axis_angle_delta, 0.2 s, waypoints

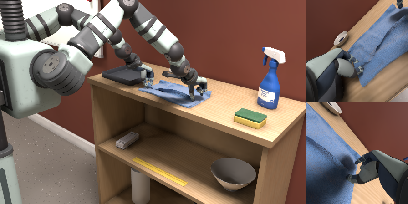R 592 -353 899, 21 -1 -98, 97 -9 21, 25, tips 13 13 105, 13 66 106, 5 36 62, -8 34 55. L 552 -122 896, 1 -20 -98, -100 5 -2, 0, tips 13 -33 102, 14 -46 103, 6 -38 54, -9 -36 48. Camera -395 -964 1361, 70 60 -39, 65 -76 1

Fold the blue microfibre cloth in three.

right position: 0.0 0.0 0.0; thumb: 0.0 0.0 0.0; index: 0.0 0.0 0.0; middle: 0.0 0.0 0.0; ring: 0.0 0.0 -0.1
left position: 0.0 0.1 0.1; rotation: -0.22 0.97 0.07 0.4; thumb: 0.0 -0.1 0.0; index: 0.0 0.1 0.0; middle: 0.0 0.0 0.0; ring: 0.0 0.0 0.0
